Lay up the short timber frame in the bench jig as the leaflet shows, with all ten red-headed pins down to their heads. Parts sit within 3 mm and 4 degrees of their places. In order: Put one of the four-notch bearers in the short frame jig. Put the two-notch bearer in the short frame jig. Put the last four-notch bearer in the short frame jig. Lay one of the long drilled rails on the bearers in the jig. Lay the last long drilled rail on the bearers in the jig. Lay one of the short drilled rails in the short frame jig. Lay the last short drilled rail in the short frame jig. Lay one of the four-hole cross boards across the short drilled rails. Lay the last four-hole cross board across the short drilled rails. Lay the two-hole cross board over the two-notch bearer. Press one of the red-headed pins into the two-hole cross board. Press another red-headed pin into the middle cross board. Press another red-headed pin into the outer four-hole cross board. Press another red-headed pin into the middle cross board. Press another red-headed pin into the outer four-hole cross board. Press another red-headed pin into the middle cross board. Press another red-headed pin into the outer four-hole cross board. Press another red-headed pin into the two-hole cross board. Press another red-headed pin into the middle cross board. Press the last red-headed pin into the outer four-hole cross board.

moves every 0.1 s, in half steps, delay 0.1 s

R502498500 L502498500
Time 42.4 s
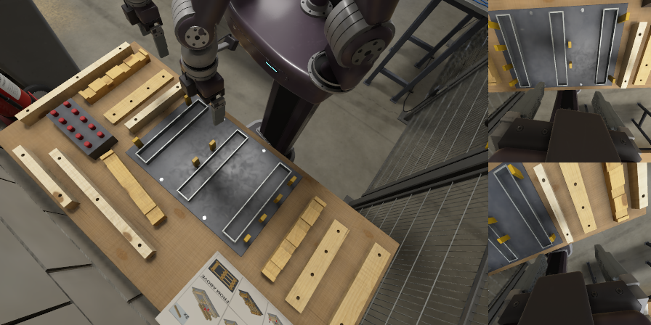C569 R443634395501600501438500579094e469513408 L484625335499600500439500579094e526511344

R502504500 L502504500
R502516500e500518500 L502518500e500518500
R502534502e502534502 L504534502e502536500
R504546502e500546500 L504546502e500546500
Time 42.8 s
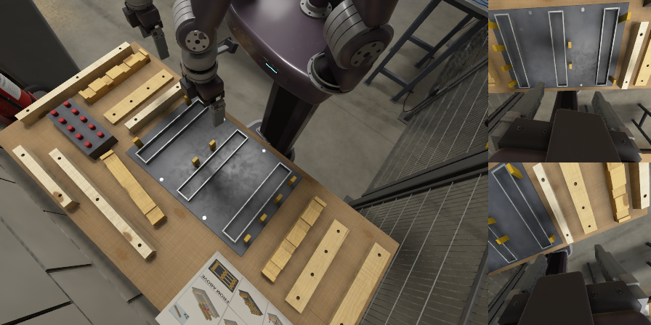C569 R443637395501600501438500579094e468514408 L484628334499600500439500579094e525513343

R504552500e494550496 L502552500e494548498
R502548500e496548496 L502550500e496548498
R502544500e500544500 L502544500e500544500
R502534500e506540504 L502534502e506540502
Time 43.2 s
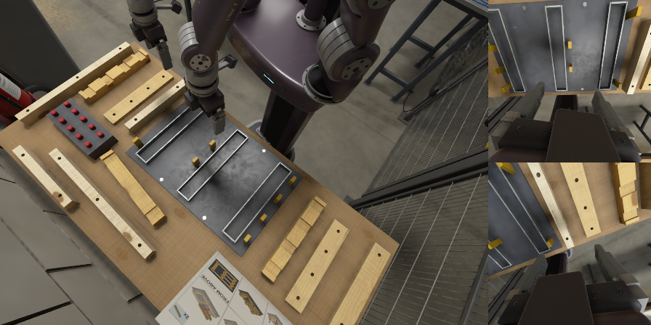C569 R443649395501600501439500579094e467527407 L484639334499600500439500579094e524525343

R502520500e510528506 L504520502e510530502
hold
hold
hold
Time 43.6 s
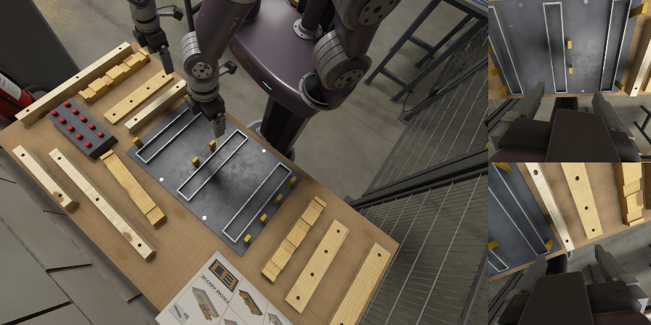C569 R443651395501600500438500579094e469530408 L484642335499600500439500579094e526529344

hold
R502500502 L502500500
R496502504 L506500494
R484506506500498500500 L514498482500502500500
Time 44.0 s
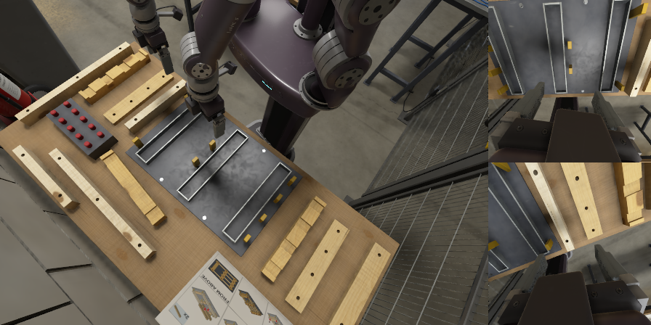C569 R442652395501600501438500579094e468531408 L485642334499600500439500579094e526529343

R462516511500494500500 L523496459500504500500
R438528517500492502500 L533496433500506500500
R420534524500490502500 L540496415500506500500
R413536526500490502500 L546496407498508500500
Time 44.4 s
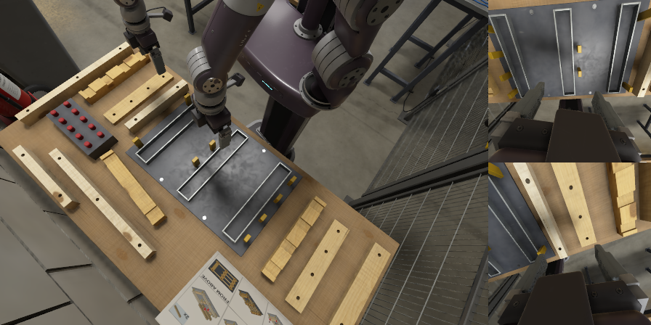C569 R432656398501600500435501576094e462534409 L489642324499600501441499581094e528528340

R409538528500490502466 L548494405498508500500
R409538528500488502500 L550494405498508500500
R409538528502488502500 L548494405498508498500
R409540528502490502500 L548496403496508498500
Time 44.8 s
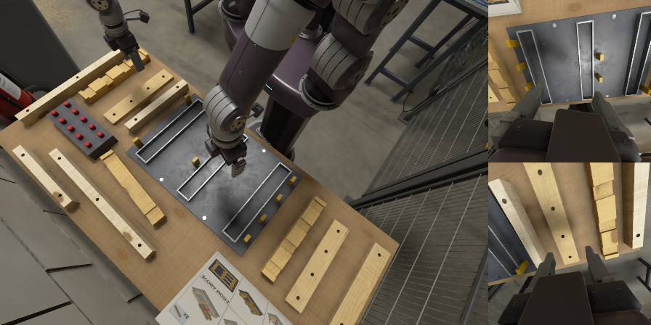C569 R413665403502600500429501570060e448545412 L499641304498600501446498584094e533528331

R409538526500490502500 L548496403496510498500
R414538524500490502500 L548494403498510498500
R426536522500490504500 L548494407498508498500
R442532517500492504500 L548496409498506500500
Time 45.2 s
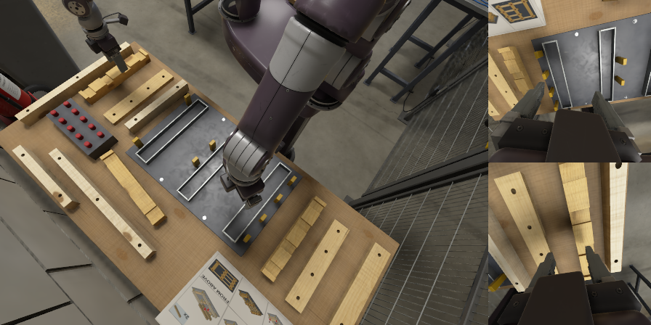C569 R393674409502600500424501564060e435562416 L510640281499600500453499588094e538531319

R460526513 L542500419498506500500
R478520508500498502500 L535506435498506498500
R490512504 L525510453
L515510474498502498500
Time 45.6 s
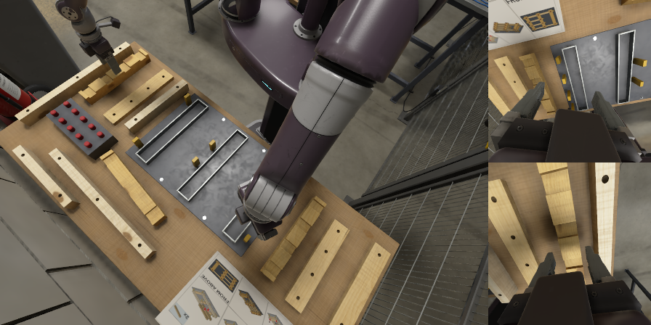C569 R387679410502600500422501563060e432568417 L516641268499600500456499590094e540533312

L508508488498502500500
hold
hold
L502498500
hold
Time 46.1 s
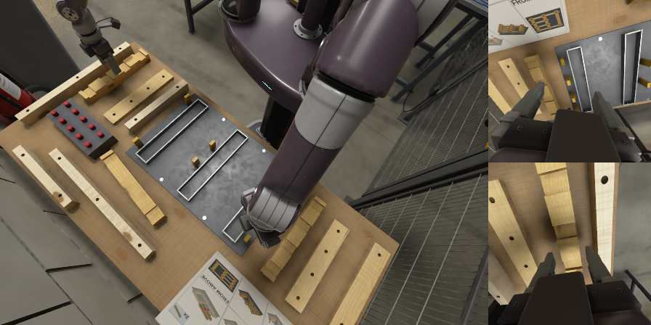C569 R387679410501600500422501563060e432569417 L517642265499600499457500590094e541535309

hold
hold
R504496500 L504498502
hold
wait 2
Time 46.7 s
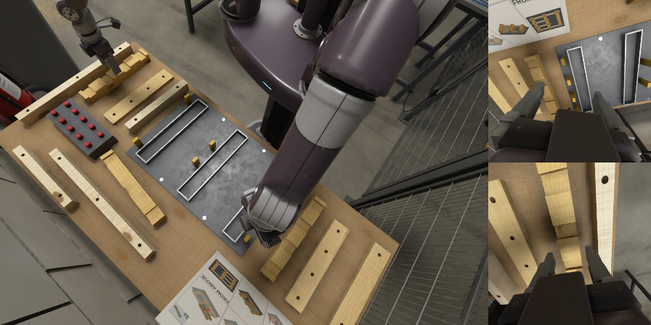C569 R387679410501600500422501563060e432568417 L518642265499600499457500590094e541535309

R502510502
R502522502
R502534502
R500536500
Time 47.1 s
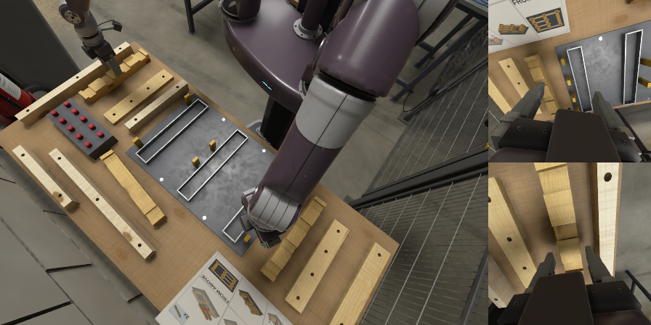C569 R387682410501600500422501563060e431570417 L518642265499600499457500590094e541535309

R500528500
R502516500
hold
R502500502
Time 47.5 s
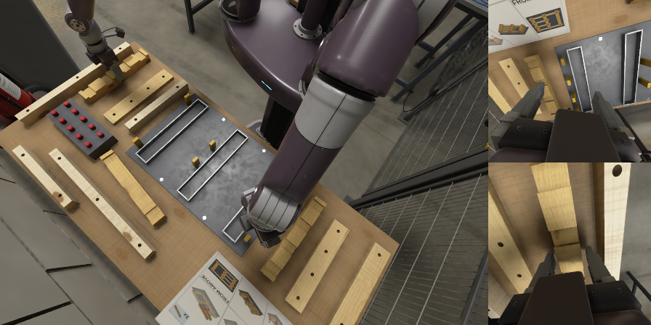C569 R387688410501600500422501563060e430575416 L518642265499600499457500590094e541535309

hold
R502498500500500500460
R502498500500500500460
R502500500500500502460
R502500502500500502490
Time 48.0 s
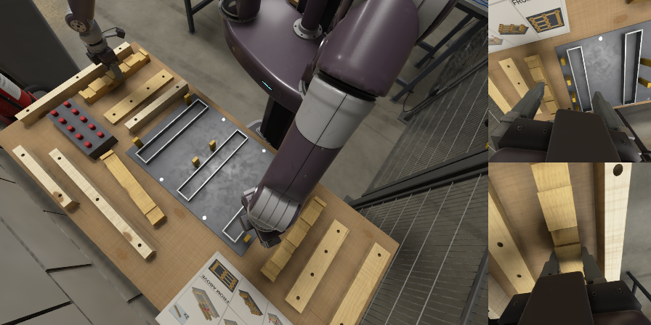C569 R387688410501600500422501563044e430575416 L518642266499600499457500590094e541535309

R502500502500500500490
R502500502500500500490
hold
hold
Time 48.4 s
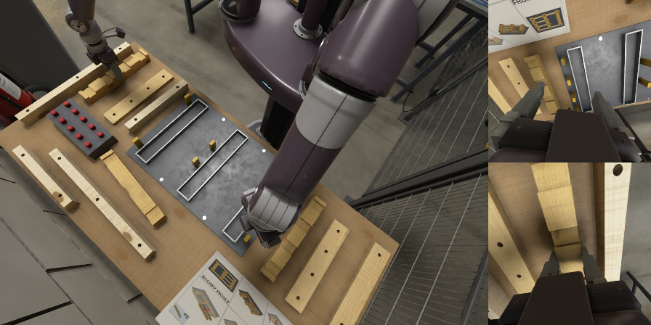C569 R387688410501600500422500563044e430575416 L518642265499600499457500590094e541535309

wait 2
R502482500
R504462498
R510430492
R526410481
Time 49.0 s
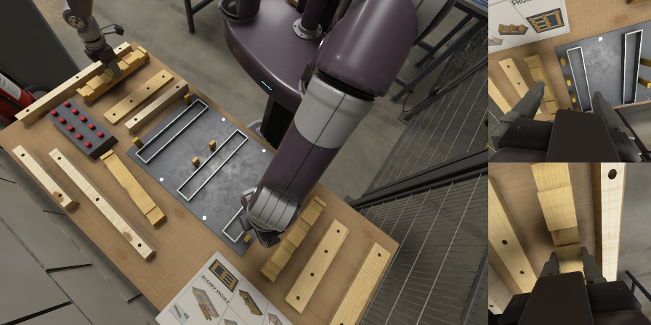C569 R387683410500600500422500563044e431572416 L517642266499600499457500590094e541535309

R545412463 L504498500
R563430445
R577458432
R584480426
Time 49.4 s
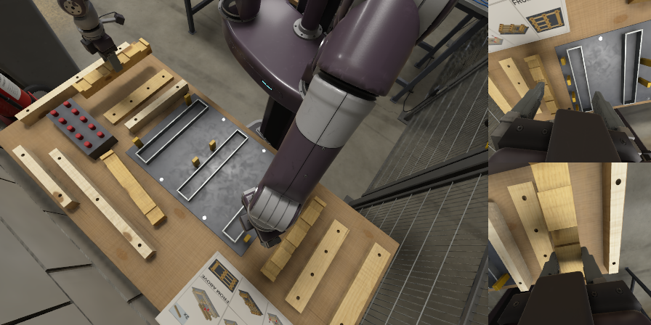C569 R397667401499600501422499563044e439556412 L518642266499600499457500590094e541535309

R586492426
R586496426
R586498424
R588498424498500500500
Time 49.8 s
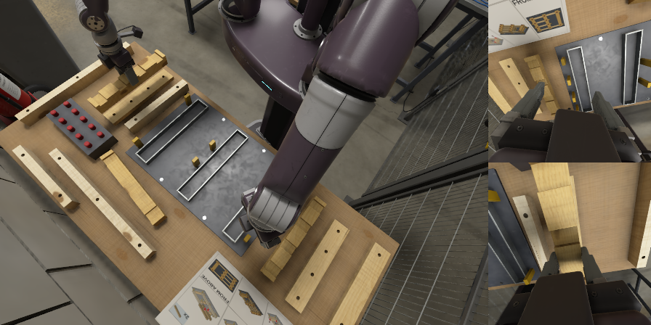C569 R415666386500600501422499563044e448549402 L518642265499600499457500590094e541535309

R588496426
R588498426
R586498424
R586498424
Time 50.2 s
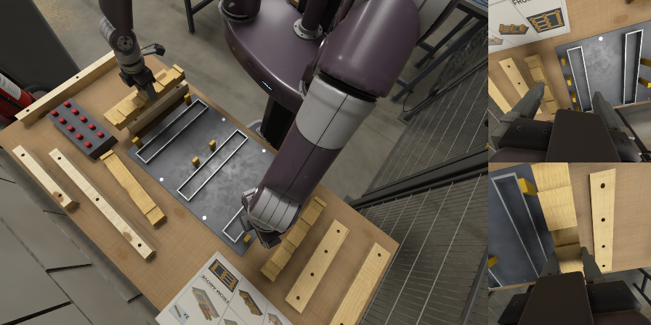C569 R433666370499600501422499563044e458546392 L518642265499600499457500590094e541535309

R586498424
R586498426496498498500
R586498426
R586496426
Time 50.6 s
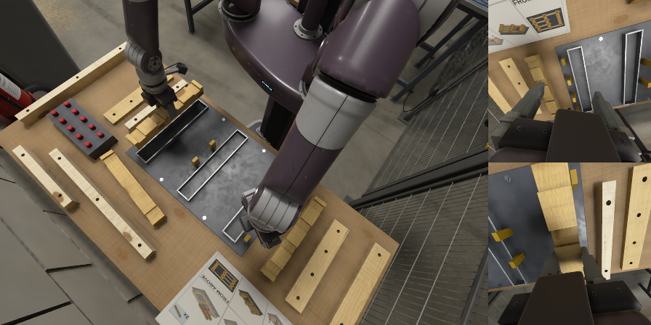C569 R450666355499600500422499563044e469546381 L518642265499600499457500590094e541535309

R586498426498500500500
R586498424
R586498424
R586500426
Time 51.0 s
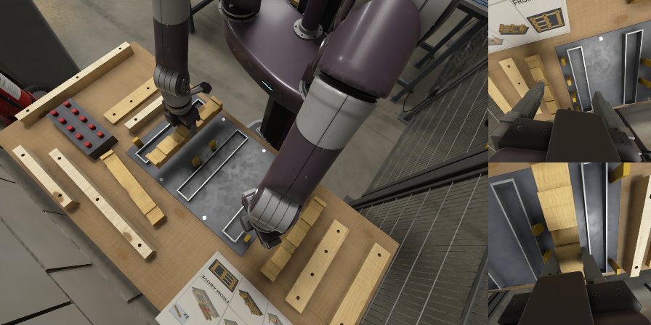C569 R470666337498600500422498563044e484548370 L518642265499600499457500590094e541535309

R582510428
R577520434
R559534451
R539542467
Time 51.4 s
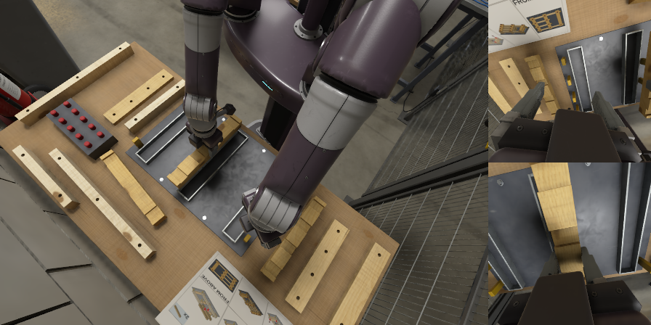C569 R484670324498600500422498563044e492553364 L518642265499600499457500590094e541535309

R520536484
R510524496
R504510500
hold
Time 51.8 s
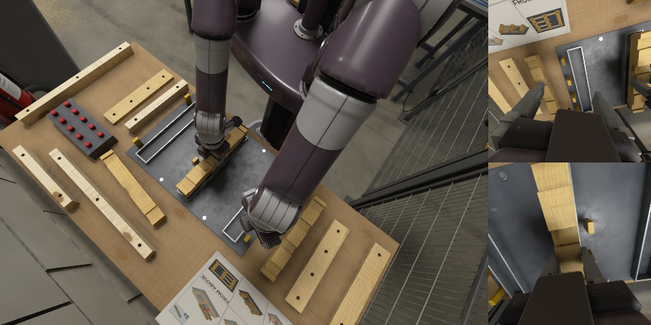C569 R488677321498600499422499563044e495560359 L518642265499600499457500590094e541535309

hold
hold
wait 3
R498498506
hold
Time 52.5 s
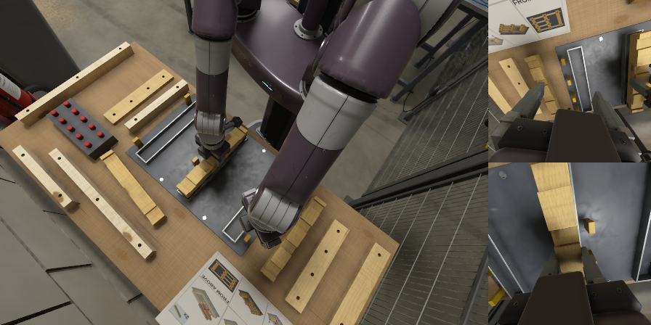C569 R488677321498600499422499563044e495560359 L518642265499600499457500590094e541535309

hold
R500496502
hold
R500498502
R500504500498502500500
R500510500
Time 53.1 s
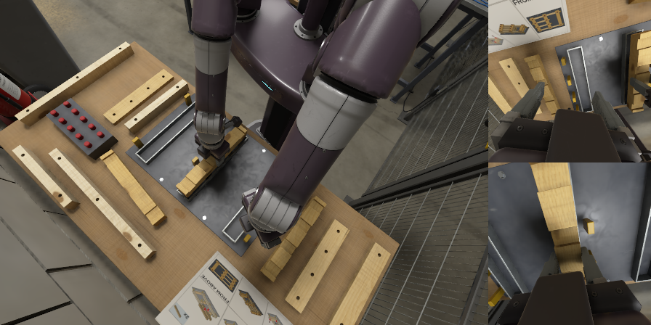C569 R488678321498600499422499563044e494561359 L518642265499600499457500590094e541535309

R500514500498500502500
R500516502
R502512506
R504506506500500498500
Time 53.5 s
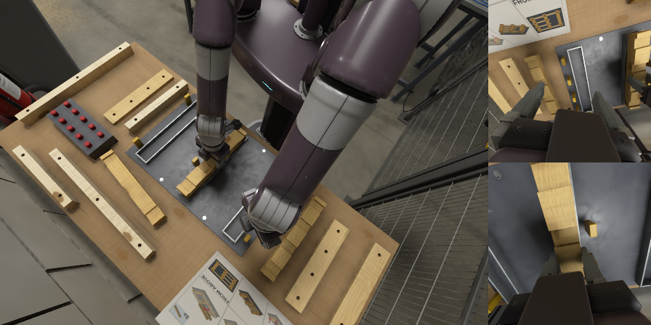C569 R488681321498600499422499563044e494563358 L518642265499600499457500590094e541535309

R504506504502500496500
R502510504504500496500
R500512504504500498500
R500512504
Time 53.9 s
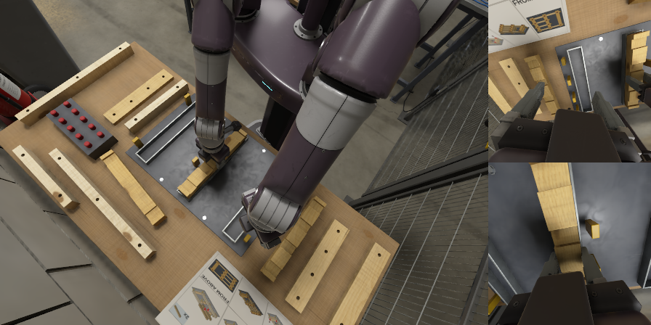C569 R488683321500600500423500563044e494565357 L518642265499600499457500590094e541535309

R500512502
R500510502
hold
hold
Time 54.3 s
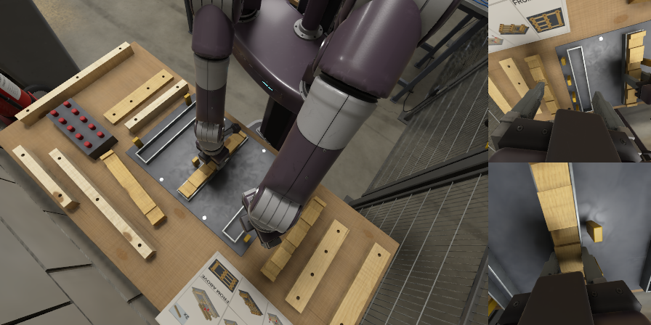C569 R488686321500600501422499563044e493568356 L518642265499600499457500590094e541535309

R500500504500500500511
hold
R500498502
hold
R500494502
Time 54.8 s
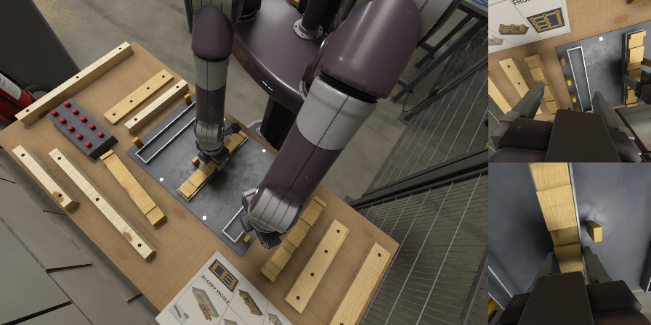C569 R488686321500600501422499563055e493568356 L518642265499600499457500590094e541535309

R500484504
R500468504
R502454502
R502446502
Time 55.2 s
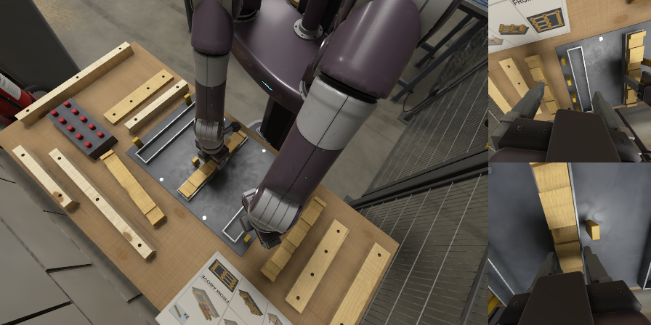C569 R488682321500600501422500563055e494563358 L518642265499600500457500590094e541535309

R500456504
R500472502
R500488502
R500494502
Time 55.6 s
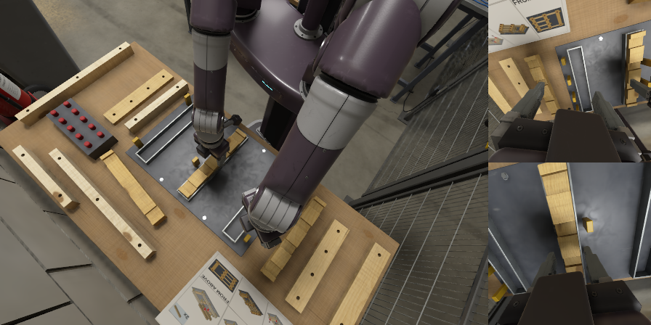C569 R488674321500600501422499563055e494558360 L518642265499600499457500590094e541535309

hold
hold
B500500501
B501496508
B503489522
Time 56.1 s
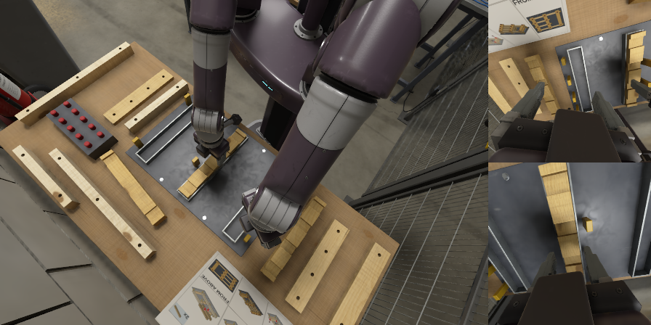C569 R488674321500600501422499563055e494558360 L518642265499600499457500590094e541535309

B505482539
B506475553
B508470563
B509467570
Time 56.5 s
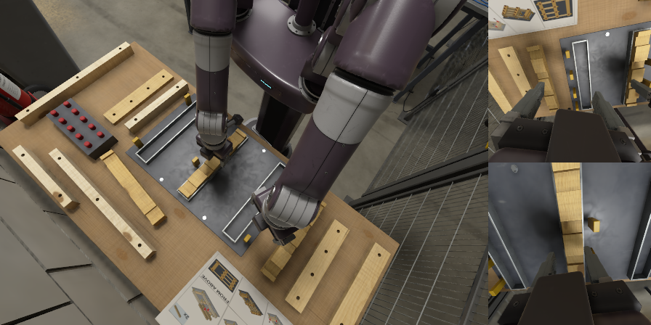C569 R490674320500600501416499555055e492558359 L526642267499600499448500585094e544535314

B510467573
B510468571
B509470564
B507474554
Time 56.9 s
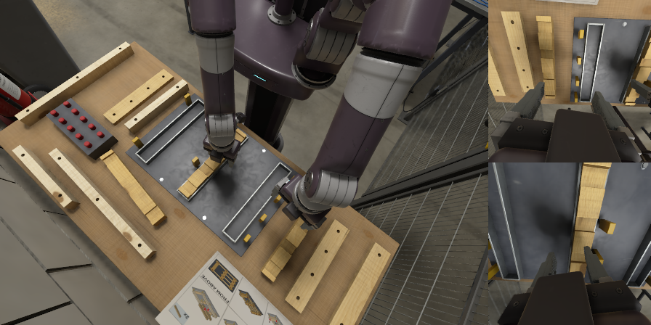C569 R496674318500600501407499536055e490558357 L541642274499600499431500573094e550535323

B505481541
B503488526
hold
hold
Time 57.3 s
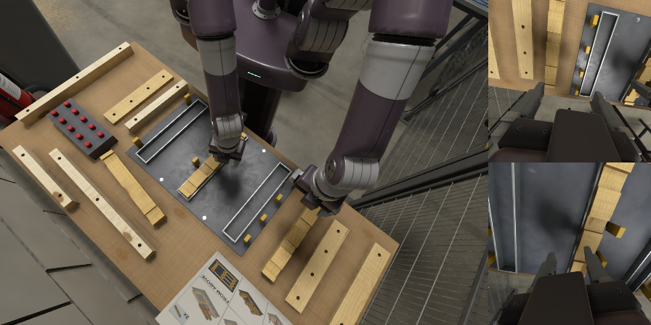C569 R499674318500600501403500524055e489558356 L550642280500600499423500563094e552535329

hold
hold
hold
R484498502500496500500
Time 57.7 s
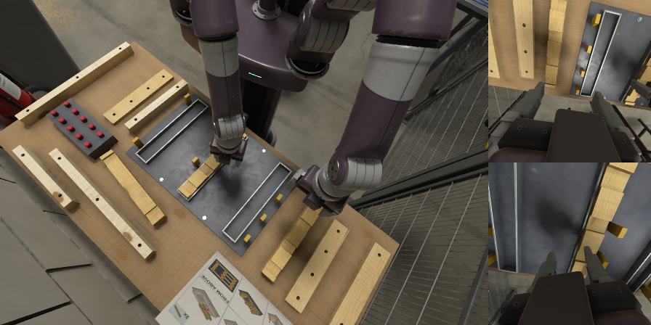C569 R499674318499600501403499524055e489558355 L551642280499600499422500563094e552535330

R466500499500490500500
R440500493500480500500
R416500490500472500500
R402502488500468500500
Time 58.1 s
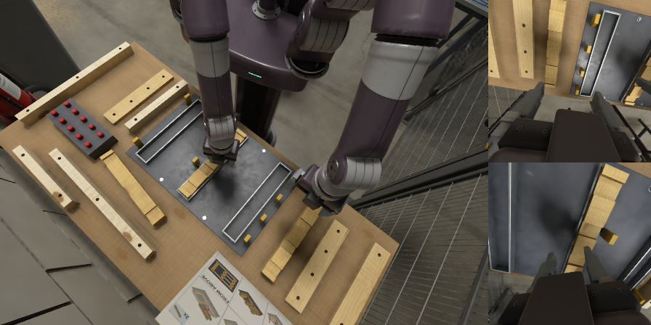C569 R490674316500600501401500514055e481558354 L550642280499600499423500563094e552535330

R396502488498466500505
R396502488498464500500
R396500488500464502500
R396500488500466502500
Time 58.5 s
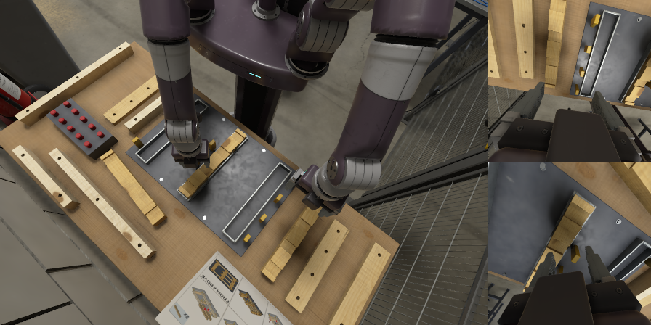C569 R472674314501600500400501492060e471559353 L550642280500600499423500563094e552535330

R394502488500466502500
R394502488500464502500
R394502486498464502500
R396502486498466502500
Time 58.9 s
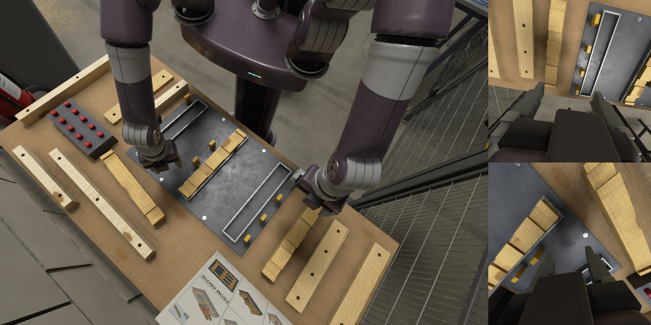C569 R450675311501600501406501467060e457562352 L550642280500600499423500563094e552535330

R396502488500466502500
R400502488500466502500
R406504490500468502500
R422508492498474502500
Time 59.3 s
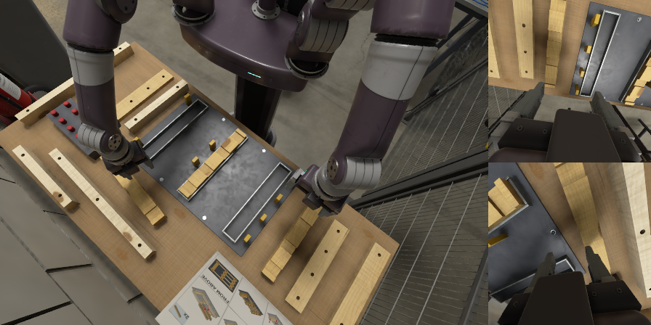C569 R429676308501600501417502444060e445567352 L550642280500600499423500563094e552535330

R440510493498480502500
R462512497498488502500
R480510498500494502500
R492506500
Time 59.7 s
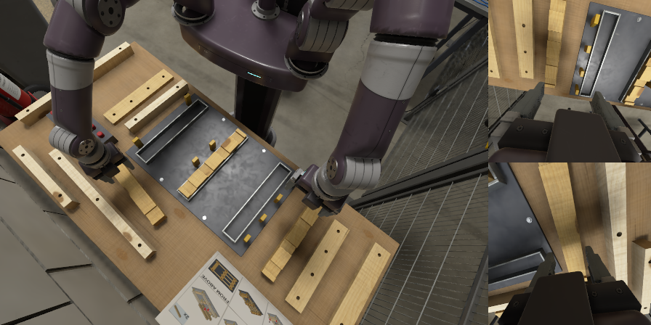C569 R416678306501600501426501433060e437573352 L550642280500600499423500563094e552535330

hold
hold
hold
hold
hold
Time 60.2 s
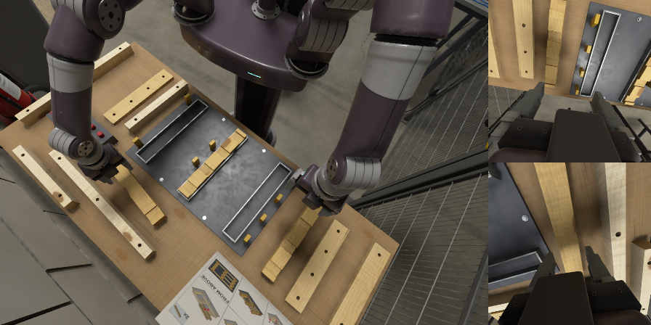C569 R414679306500600501427501432060e437575352 L550642280500600499423500563094e552535330

R502498500
hold
hold
hold
R506508496
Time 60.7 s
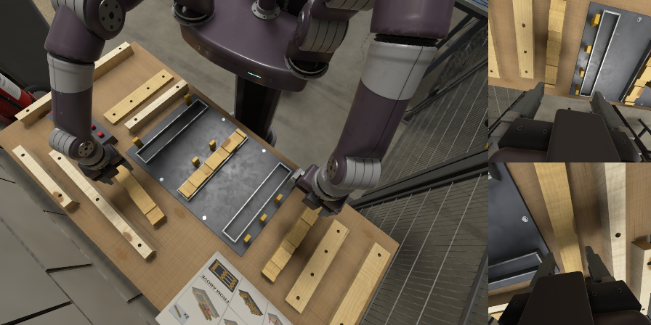C569 R415679306500600501427501432060e437575352 L550642280500600499423500563094e552535330

R512520492500498500500
R510532494
R504536498
R500530502498500500500
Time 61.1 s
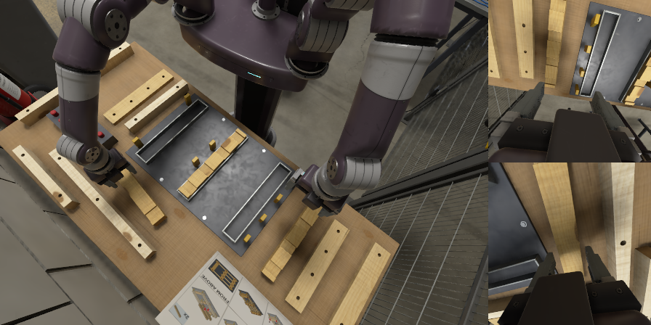C569 R416684304500600502427501431060e438579350 L550642280500600499423500563094e552535330

R500518502
R500508504
hold
hold
